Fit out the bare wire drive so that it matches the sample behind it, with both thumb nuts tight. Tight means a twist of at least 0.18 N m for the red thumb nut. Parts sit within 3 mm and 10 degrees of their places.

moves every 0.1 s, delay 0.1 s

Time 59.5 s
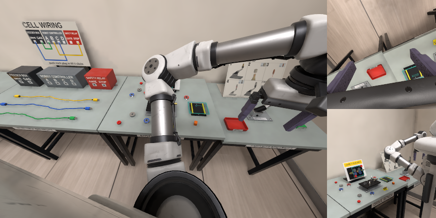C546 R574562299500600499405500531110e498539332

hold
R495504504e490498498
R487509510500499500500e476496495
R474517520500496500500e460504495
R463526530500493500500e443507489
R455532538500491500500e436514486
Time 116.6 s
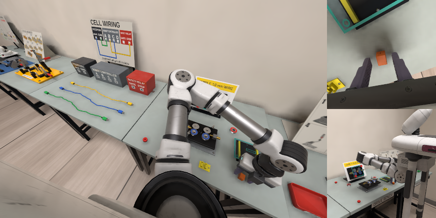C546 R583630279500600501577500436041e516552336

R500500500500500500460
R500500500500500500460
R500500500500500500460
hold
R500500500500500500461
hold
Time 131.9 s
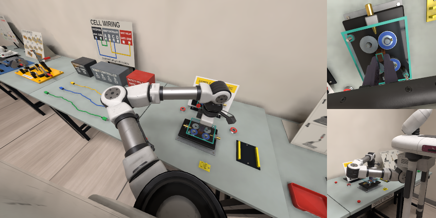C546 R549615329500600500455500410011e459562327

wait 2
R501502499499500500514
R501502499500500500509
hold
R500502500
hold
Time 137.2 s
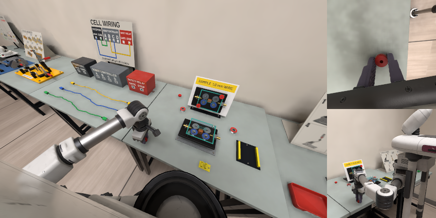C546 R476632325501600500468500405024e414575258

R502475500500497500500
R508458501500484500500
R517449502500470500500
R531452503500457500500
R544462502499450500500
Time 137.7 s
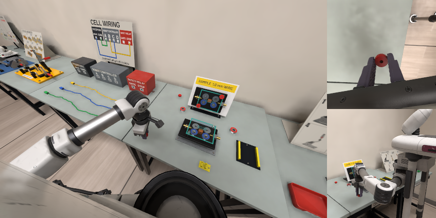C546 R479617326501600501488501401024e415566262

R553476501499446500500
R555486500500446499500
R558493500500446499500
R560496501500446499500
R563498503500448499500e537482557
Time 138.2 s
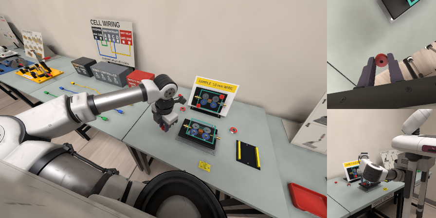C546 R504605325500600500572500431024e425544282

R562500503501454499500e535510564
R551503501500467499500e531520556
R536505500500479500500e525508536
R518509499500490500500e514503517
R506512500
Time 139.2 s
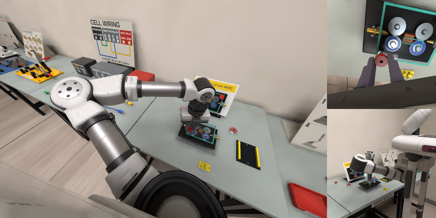C546 R532609325500600501600500495024e444544310

R499503500500496500500
R500503499500479500500e500499500
R500503499500461500500e499503501
R500503500500451500500e500500500
R500503500500449500500e500502501
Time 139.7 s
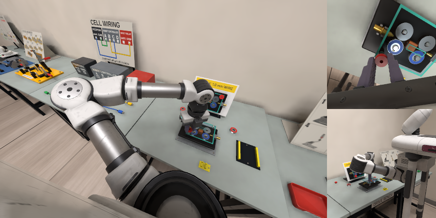C546 R532611325500600500595500531024e444544310

R501502500500448500500e500502501
R501503500500448500500
R500504500500448500500e503486496
R500503500500451500500e503483495
R500504500500468500500
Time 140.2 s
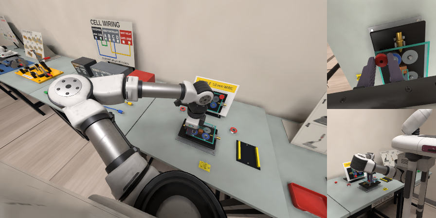C546 R532612325499600500534500594024e444542309

R500504500500491500500
R500503500500521500500
R500501500500544500500
R500501500500557500500e495524507
R500501500500560500500
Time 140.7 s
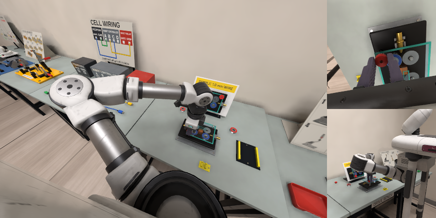C546 R532613325499600500552500585024e444542309

R500501500500560500500
R499501499500560500500
R499501499500560500500e497515503
R500501499500560500500
R500501500500560500500
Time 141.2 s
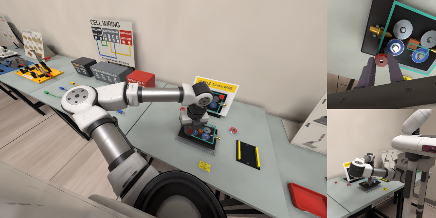C546 R532613325500600501600500499024e443552312

R500501500499560500500
R500501500499560500500
R500500500500560500500
R500500500500560500500
R500500500500560500500
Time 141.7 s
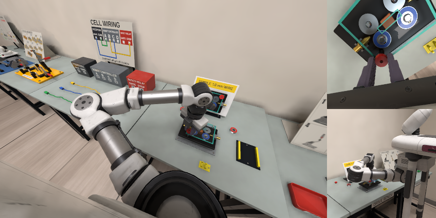C546 R532613325500600501549500413024e443560314

R500500500500560500500
R500501500500559500500
R500501500500559500500
R500501500500559500500e499498499
R500501500500559500500
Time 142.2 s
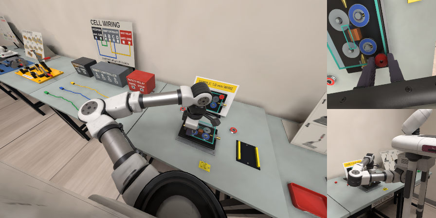C546 R532613325501600500449500414024e443568316

R500501500500559500500
R500501500500559500500e501505501
R501501499500559500500
R500501499500559500500e499491498
R500501499500559500500e499491498
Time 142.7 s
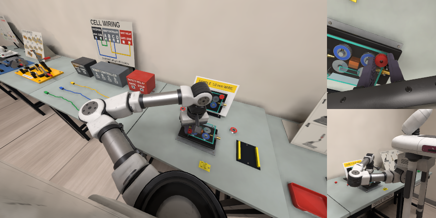C546 R533613325500600499400500500024e443568316

R500501499500559500500
R500501499500559500500
R500501499500559500500
R500502499500555500500
R500502499500536500500
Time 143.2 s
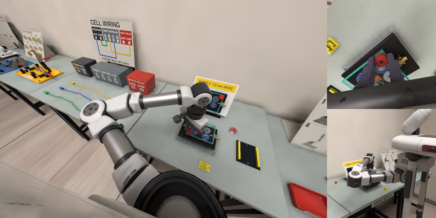C546 R533613325500600500449500586024e443570316

hold
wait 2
R500502499500500500514
R500502499500500500507
hold
hold
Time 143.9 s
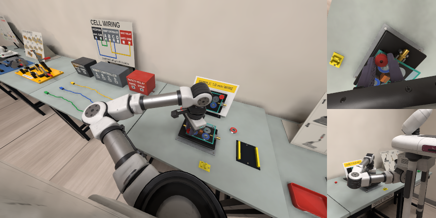C546 R533614325500600500469500595030e444572317

R500500500
hold
R500500500500487500500
R500500500500465500500
R500500500500449500500
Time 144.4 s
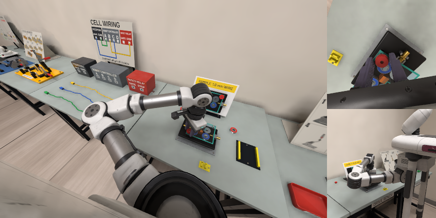C546 R533614325500600500457500591031e444572316

R500500500500443500500
R500500500500442500500
R500499500500441500500
R500499500500441500500
R500500500500441500500
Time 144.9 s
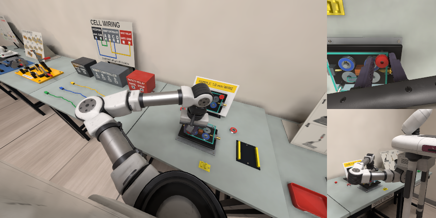C546 R533614325500600500401500512031e443565315

R500500500500442499500
R500500500500442499500
R500500500500442499500
R500500500500441500500
R500500500500441500500
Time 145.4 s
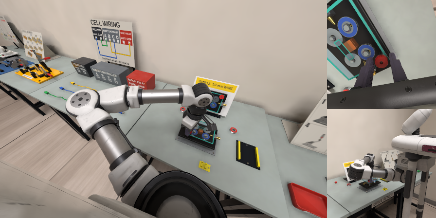C546 R533614325500600500438500421031e443556313

R500500500500442500500
R500500500500442499500
R499500500500442500500
R499500500500441500500e502483494
R500500500500441500500e500500500
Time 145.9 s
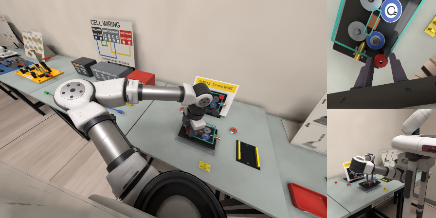C546 R532614325500600500536500407031e444546311

R501500500500442499500
R501500501500442499500e499504501
R500499500500442500500e500501500
R500500500500442500500e501497499
R500500500500442500500e500500500
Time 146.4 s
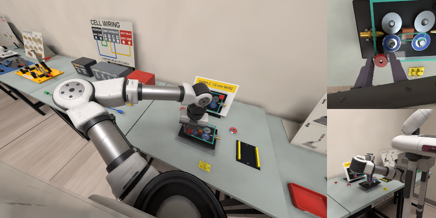C546 R532614325500600500598500483031e444545310

R500500500500441500500e500497499
R500500500500441500500e500505502
R500500500500441501500e500500501
R500500500500454500500
R500500500500476500500
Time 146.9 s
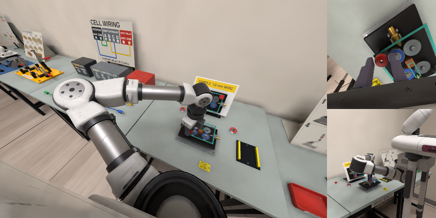C546 R532614324499600500566500575031e444545310

R500500500
hold
R500500500500500500469
hold
hold
hold
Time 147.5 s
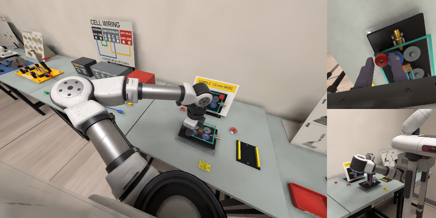C546 R532614324500600500556500583028e444543310

hold
hold
R499500500500513500500
R499500500500535500500
R499500500500552501500e497521507
R499500500500559501500
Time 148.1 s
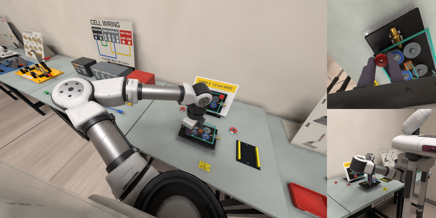C546 R532614325500600501572500569024e443545310

R500500500500559500500
R500500500500559500500
R500500501500559500500
R500500501500560500500
R500500501500560500500e500520505
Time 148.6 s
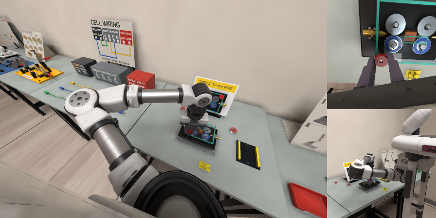C546 R532614325500600501596500473024e443556313

R501500500500559500500
R501500500500559500500
R501500500500560500500
R501500500500560500500
R501500500500559500500
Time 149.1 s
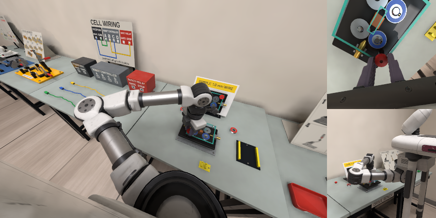C546 R532614325501600500524500403024e443565315

R501500499500559500500e502499501
R502500499500560500500
R502500499500560500500
R501501499500560500500e499501500
R501501499500559500500e498492498
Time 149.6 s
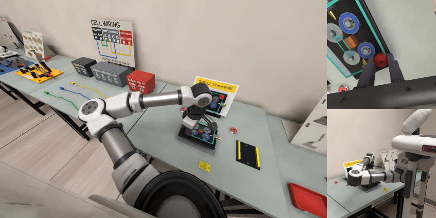C546 R532614325500600500428500430024e444568316

R501501499500559500500
R501501498499560500500
R501501498499560500500e500504501
R500501498499560500500e498493498
R500501498500559500500
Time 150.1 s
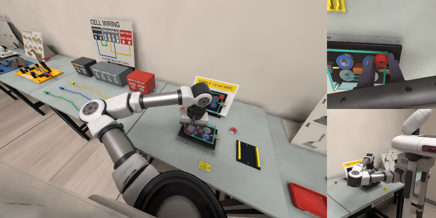C546 R533614325500600500404500527024e444568316

R500501498500559500500
R500501498499560501500
R500501499499547501500
R500501499500525500500
hold
